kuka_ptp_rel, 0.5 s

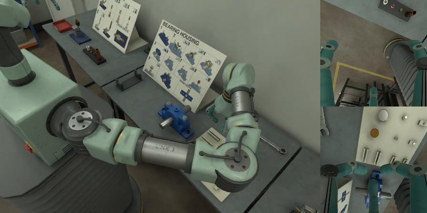R joints 94 73 -86 103 -127 119 16, 434 -442 141, 0 1 -100, -89 45 0, 28, tips 0 -22 132, 19 11 133, -19 11 133. L joints 154 71 -131 82 -135 148 -103, 378 554 325, 0 0 -100, 65 -76 0, 142, tips 0 82 147, 71 -41 147, -71 -41 147. Torso joints 362. Base. Camera -93 -565 792, 52 41 -75, 62 -78 0

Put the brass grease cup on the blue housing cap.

R: PTP_REL {A1 -4.27, A2 2.31, A3 -1.13, A4 -6.65, A5 1.91, A6 -7.12, A7 -11.50}
R: GRIP(27.9)
